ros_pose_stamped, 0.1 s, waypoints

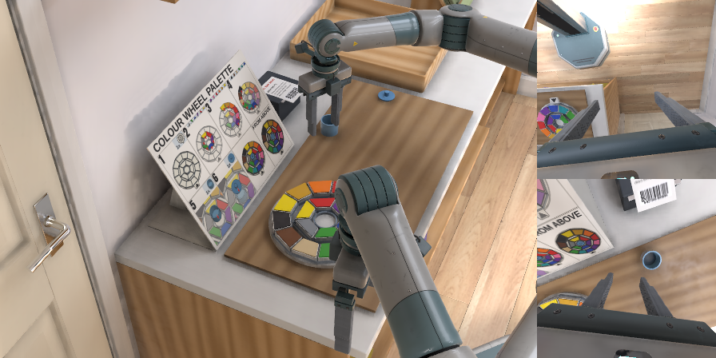R 700 -263 93, 0 1 -100, -57 -82 0, 61. L 404 447 334, 0 0 -100, 0 100 0, 128. Base. Camera 236 1160 1302, 29 -67 -68, -93 -38 -3
right_pose: {position: {x: 0.6996, y: -0.2626, z: 0.0932}, orientation: {x: -0.955, y: 0.298, z: 0.002, w: 0.003}}
right_gripper: {position: 0.0615}
left_pose: {position: {x: 0.4042, y: 0.4468, z: 0.3335}, orientation: {x: 0.001, y: -1.000, z: 0.001, w: 0.001}}
left_gripper: {position: 0.1280}
base: {forward: 0.0000, left: 0.0000, turn_left: 0.000}

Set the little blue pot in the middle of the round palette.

right_pose: {position: {x: 0.7066, y: -0.3284, z: 0.0873}, orientation: {x: -0.955, y: 0.296, z: 0.000, w: -0.001}}
left_pose: {position: {x: 0.4044, y: 0.4466, z: 0.3335}, orientation: {x: 0.001, y: -1.000, z: 0.000, w: 0.000}}
base: {forward: -0.0001, left: -0.0001, turn_left: -0.001}
